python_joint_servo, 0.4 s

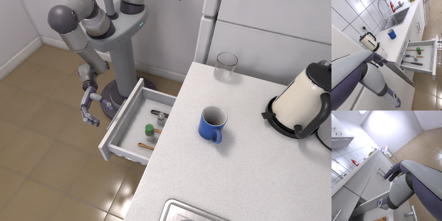R joints 46 47 134 -2 -94 68, 410 -595 175, 97 -9 -23, -10 -100 -1, 66, tips 16 10 137, 26 92 138, 6 93 138, -16 93 134. L joints -51 26 88 -31 49 32, 454 -92 508, 0 0 -100, -86 52 0, 106, tips 17 12 136, 28 -115 137, 6 -116 138, -18 -116 134. Camera 881 -903 917, -28 51 -81, 86 51 3
right.servo_j([0.800, 0.828, 2.332, -0.029, -1.645, 1.181])
right.gripper.move(0.066)
right.move_thumb(0.016, 0.010, 0.137)
right.move_index(0.026, 0.092, 0.138)
right.move_middle(0.006, 0.093, 0.138)
right.move_ring(-0.016, 0.093, 0.134)
left.servo_j([-0.894, 0.452, 1.541, -0.543, 0.851, 0.555])
left.gripper.move(0.106)
left.move_thumb(0.017, 0.012, 0.136)
left.move_index(0.028, -0.115, 0.137)
left.move_middle(0.006, -0.116, 0.138)
left.move_ring(-0.018, -0.116, 0.134)

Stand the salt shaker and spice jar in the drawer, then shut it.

right.servo_j([1.004, 1.049, 2.085, -0.259, -1.659, 1.209])
right.gripper.move(0.067)
right.move_thumb(0.017, 0.010, 0.137)
right.move_index(0.026, 0.093, 0.138)
right.move_ring(-0.016, 0.092, 0.134)
left.servo_j([-0.895, 0.453, 1.540, -0.544, 0.853, 0.556])
